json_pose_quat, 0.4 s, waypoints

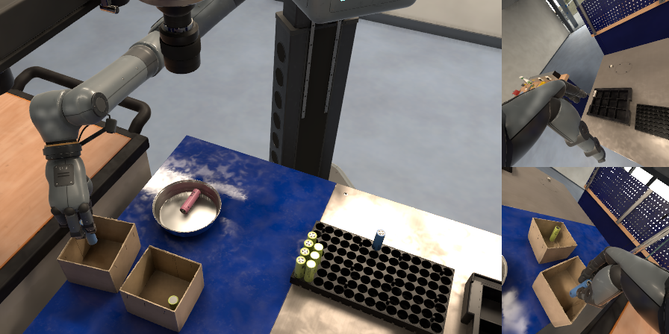R 364 -713 115, 7 -1 -100, 98 -18 7, 8, tips 17 31 123, 24 55 124, 6 58 124, -14 43 56. L 606 -1 479, 0 0 -100, -100 0 0, 96, tips 17 13 122, 29 -106 123, 6 -107 125, -18 -107 121. Camera 993 -623 841, -65 25 -71, 35 94 1
{"right": {"position": [0.364, -0.713, 0.115], "rotation": [0.024, 0.767, 0.641, 0.023], "gripper": 0.008, "thumb": [0.017, 0.031, 0.123], "index": [0.024, 0.055, 0.124], "middle": [0.006, 0.058, 0.124], "ring": [-0.014, 0.043, 0.056]}, "left": {"position": [0.606, -0.001, 0.479], "rotation": [0.000, -0.707, 0.707, 0.000], "gripper": 0.096, "thumb": [0.017, 0.013, 0.122], "index": [0.029, -0.106, 0.123], "middle": [0.006, -0.107, 0.125], "ring": [-0.018, -0.107, 0.121]}}

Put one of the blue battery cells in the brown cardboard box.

{"right": {"position": [0.366, -0.712, 0.065], "rotation": [0.026, 0.767, 0.641, 0.022], "gripper": 0.000, "thumb": [0.019, 0.050, 0.117], "index": [0.023, 0.047, 0.121], "middle": [0.006, 0.047, 0.119], "ring": [-0.013, 0.043, 0.056]}}
